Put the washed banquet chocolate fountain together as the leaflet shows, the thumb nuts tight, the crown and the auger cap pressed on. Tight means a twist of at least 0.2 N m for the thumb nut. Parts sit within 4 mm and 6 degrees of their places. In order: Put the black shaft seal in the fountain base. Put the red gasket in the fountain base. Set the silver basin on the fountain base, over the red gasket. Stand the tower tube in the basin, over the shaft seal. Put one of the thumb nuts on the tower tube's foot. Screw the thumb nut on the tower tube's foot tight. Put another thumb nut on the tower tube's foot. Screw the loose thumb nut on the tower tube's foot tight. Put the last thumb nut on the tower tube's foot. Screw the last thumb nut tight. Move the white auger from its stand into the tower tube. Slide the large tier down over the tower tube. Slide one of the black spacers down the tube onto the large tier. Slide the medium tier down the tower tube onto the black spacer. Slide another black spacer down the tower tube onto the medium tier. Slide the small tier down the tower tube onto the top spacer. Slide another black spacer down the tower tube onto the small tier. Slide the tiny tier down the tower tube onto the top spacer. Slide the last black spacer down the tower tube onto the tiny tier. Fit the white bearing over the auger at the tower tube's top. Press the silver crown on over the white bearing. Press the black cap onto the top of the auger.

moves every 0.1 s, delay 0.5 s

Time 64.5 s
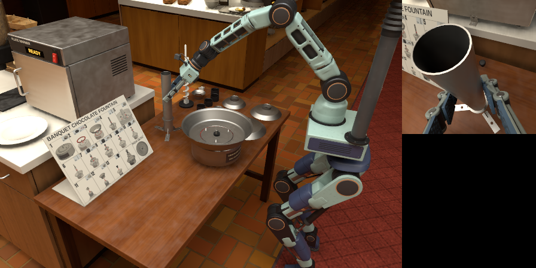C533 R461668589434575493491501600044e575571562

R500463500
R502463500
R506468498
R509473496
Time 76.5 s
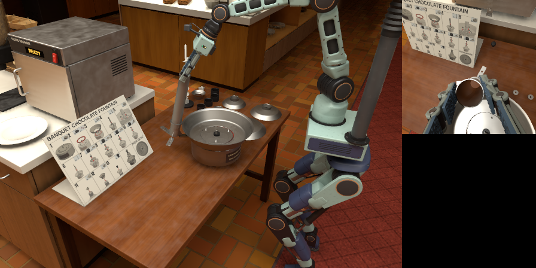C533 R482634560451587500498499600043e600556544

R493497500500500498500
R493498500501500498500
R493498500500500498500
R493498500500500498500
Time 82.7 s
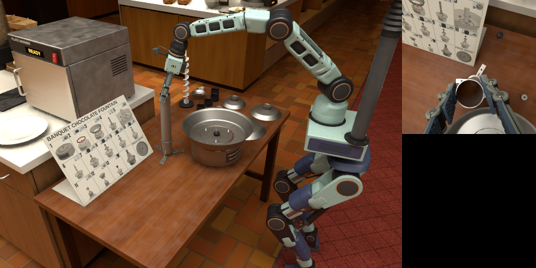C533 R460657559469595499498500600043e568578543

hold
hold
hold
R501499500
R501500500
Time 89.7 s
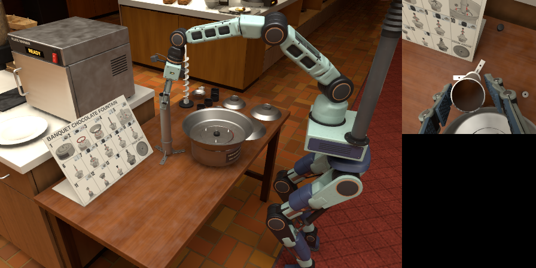C533 R461666559476597499498500600058e562585543

hold
hold
R500500500500500500472
hold
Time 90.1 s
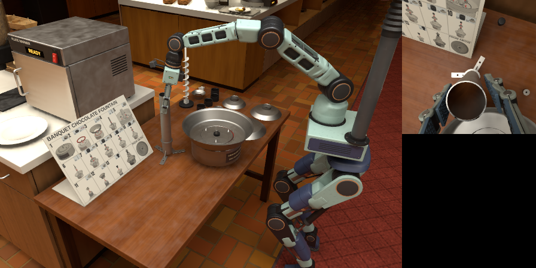C533 R461670560480598499498500600058e561587544

hold
hold
hold
hold
hold
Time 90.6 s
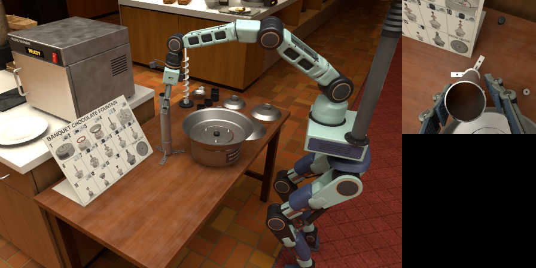C533 R461670560480598499498500600050e561587544

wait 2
R500499500
R500497500
R500495500
R500493500
R499491501
R498491501
R498493502
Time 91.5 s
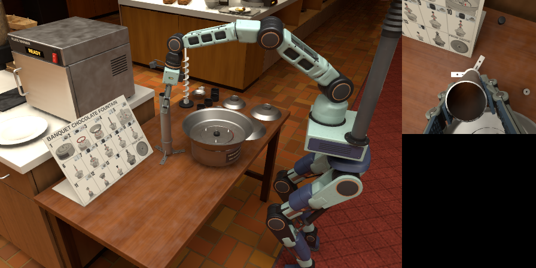C533 R461670559480598499498500600043e561587544

R498493503
R497492505
R496493505
R496496505
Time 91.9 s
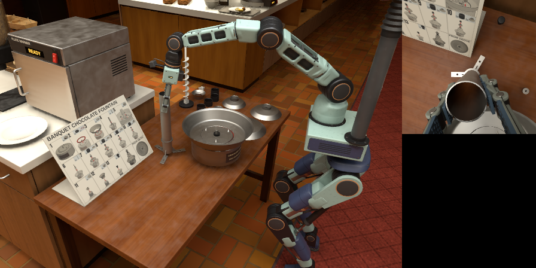C533 R461668560480598499498500600043e560587544

R495496506
R495494507
R496494506
R496494504
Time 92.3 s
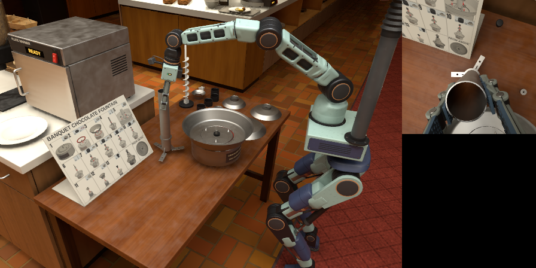C533 R460666562480598499498500600043e559588545

R497493503
R499491502
R500490502
R500491501
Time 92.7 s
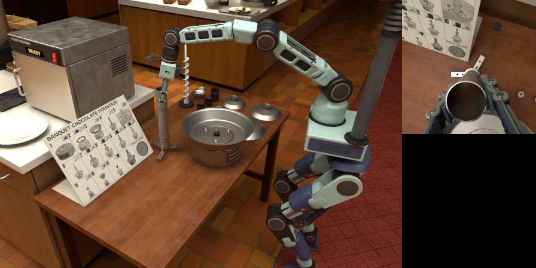C533 R457665564480598499498500600043e557591548

R500493500
hold
R501497500
hold
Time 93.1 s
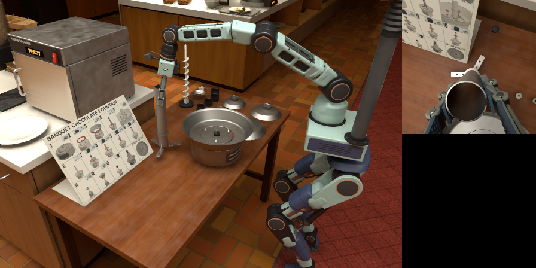C533 R456663565480598499498500600043e557592549

hold
hold
hold
hold
R501497500
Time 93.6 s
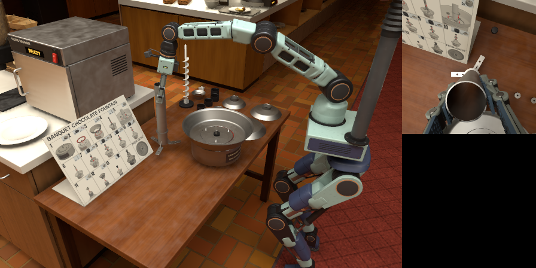C533 R456661566480598499498500600043e557592549

hold
hold
R501497500
hold
hold
R500496500
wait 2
R501497500
R501496500
R501495500e500497498
hold
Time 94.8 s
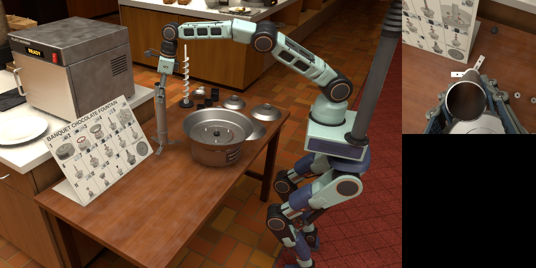C533 R456661566480598499498500600043e557592549

R501496499
R501496499
R501495500e500497501
R501495501
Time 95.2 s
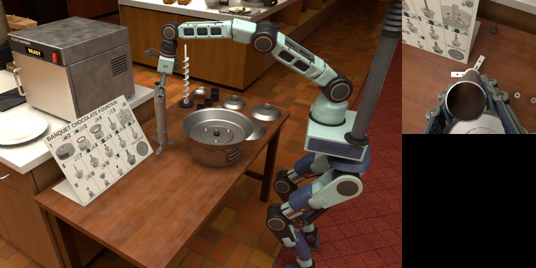C533 R456660566480598499498500600043e557592549

R501495500e500496500
R500495500
R500495500e500496500
R501495500
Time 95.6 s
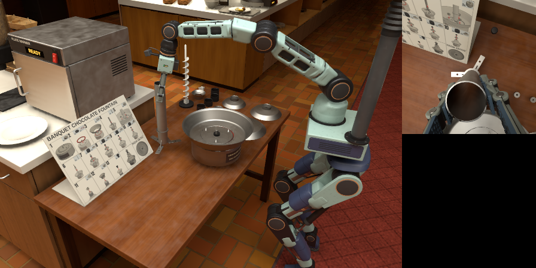C533 R456659565480598499498500600043e557591549

R501494499e500495500
R501494499
R500494500e500496500
R501494500
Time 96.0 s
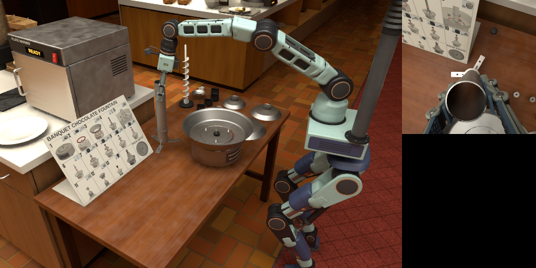C533 R456658566480598499498500600043e557590549

R501493500e500495500
R501494500
R501494500e500495500
R501494500e500494500
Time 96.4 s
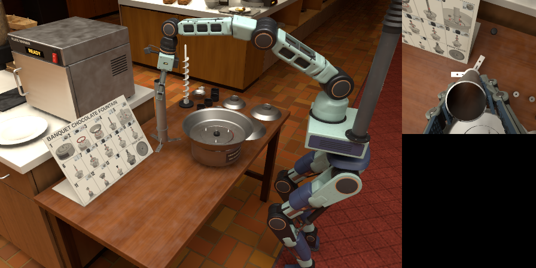C533 R456657565480598499498500600043e557588549

R500492500
R501493500e500495500
R501494500
R501493500e500494500
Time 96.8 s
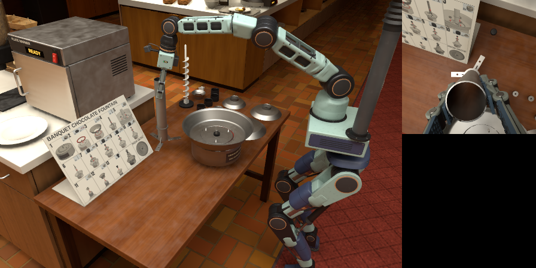C533 R456655566480598499498500600043e557587549

R501493500
R501493500e500494500
R501492500e500494500
R500492500e500493500
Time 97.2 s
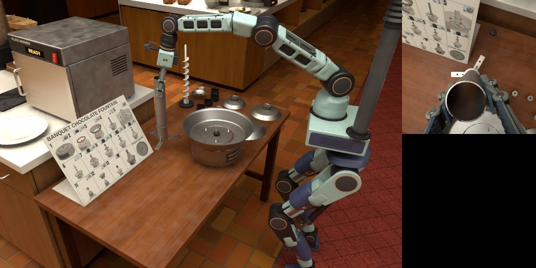C533 R456654566480598499498500600043e557585549

R500493500
R501493500e500494500
R501492500
R501491500e500493500
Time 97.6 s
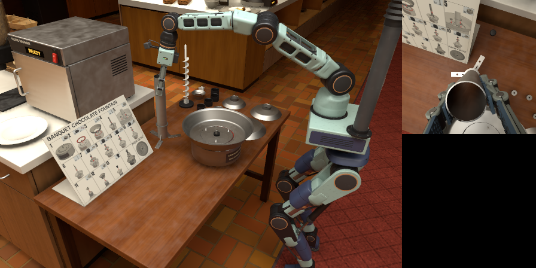C533 R456652566480598499498500600043e557583549

R501492500
R501492500e500493500
R501492500e500493500
R500492500e500493500
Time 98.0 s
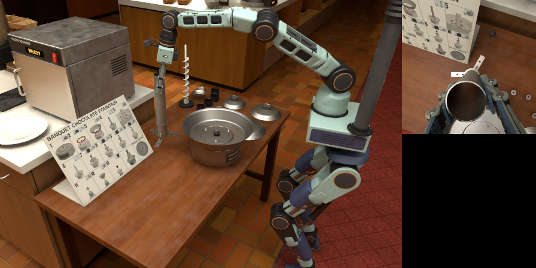C533 R456649566480598499498500600043e557581549

R501493500
R501492500e500494500
R501491500e500493500
R500491500
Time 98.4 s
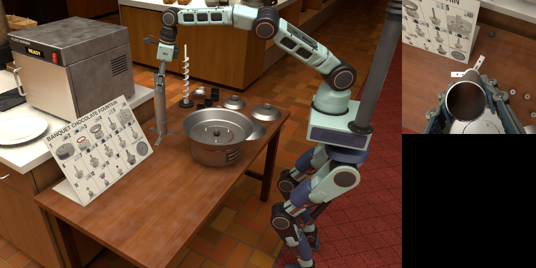C533 R456647566480598499498500600043e557578549

R501493500e500494500
R501492500e500492500
R501491500
R501492500e500494501
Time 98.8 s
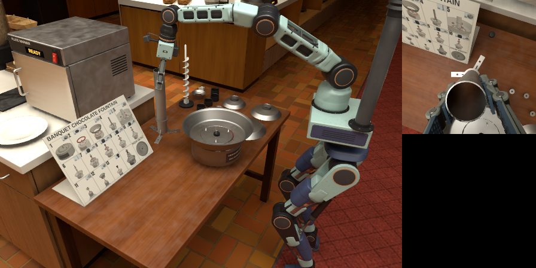C533 R456645566480598499498500600043e557576549

R501492500e500493500
R501491500e500493500
R501492499e500494500
R500492500e500494500
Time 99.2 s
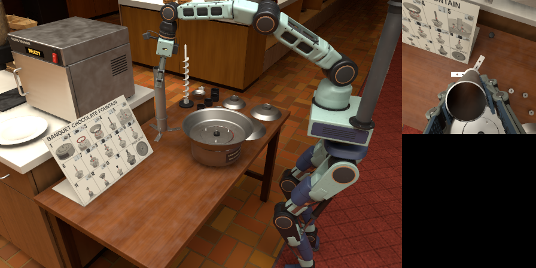C533 R456642566480598499498500600043e557574549

R500492500
R501492500e500494500
R501492500e500492500
R501492500
